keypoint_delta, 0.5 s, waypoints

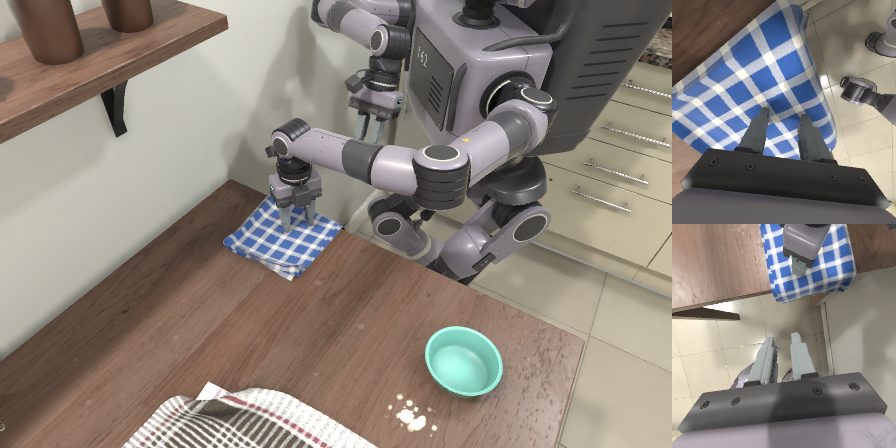R 72 586 831, -19 94 -29, -85 -1 53, 22. L -69 711 728, 1 100 -2, 92 0 40, 42. Camera 1486, 1 70 71, 100 -2 0

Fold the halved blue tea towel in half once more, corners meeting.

R500500500 L497504495502501501502501501
